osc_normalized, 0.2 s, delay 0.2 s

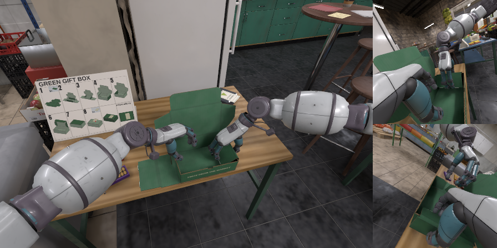R 708 -99 830, 0 0 -100, 7 100 0, 56, tips 21 20 153, 29 96 155, 6 96 154. L 719 77 909, -3 -38 -93, -51 80 -31, 54, tips 21 -21 154, 30 -96 155, 6 -96 154. Base. Camera 243 205 1505, 71 -20 -68, -28 -96 -1

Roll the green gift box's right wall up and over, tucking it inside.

[0.000, 0.000, 0.000, 0.000, 0.000, 0.000, 0.08, 0.000, 0.000, 0.000, 0.000, 0.000, 0.000, 0.000, 0.000, 0.000, 0.018, -0.019, -0.026, 0.169, -0.049, -0.147, 0.07, 0.000, 0.000, 0.000, 0.000, 0.000, 0.000, 0.000, 0.000, 0.000, 0.000, 0.000, 0.000]
